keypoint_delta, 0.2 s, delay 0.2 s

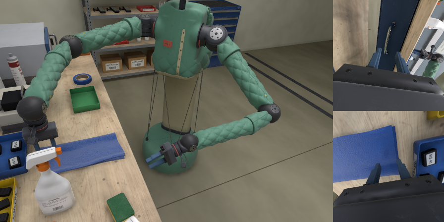R -438 698 630, 0 100 0, -90 0 -43, 44. L -23 823 690, -87 33 -36, -31 -94 -12, 40. Camera 913, 4 60 80, 100 -6 0

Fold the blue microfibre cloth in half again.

R501501499500499500499499502 L500509501503495494500496495
